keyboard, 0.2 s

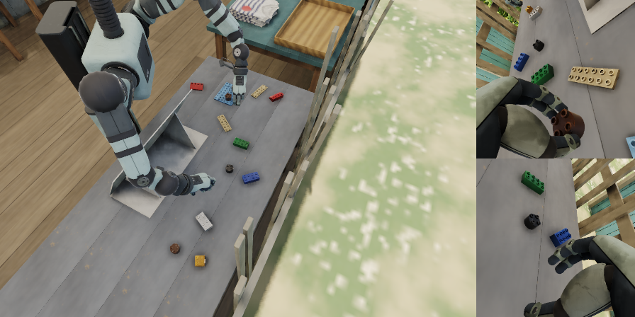R -121 840 382, 0 100 0, 84 0 55, 50, tips 13 8 104, 20 70 105, 5 70 105, -8 34 55. L 3 870 833, 0 100 0, 3 0 100, 24, tips 13 -20 104, 20 -57 105, 5 -57 105, -8 -34 49. Base. Camera 945, 1 86 52, 100 -1 0

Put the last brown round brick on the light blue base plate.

R> a23 f8 s47 e4 L> a33 r1 w40 e6 x15 ring 0 -1 -1
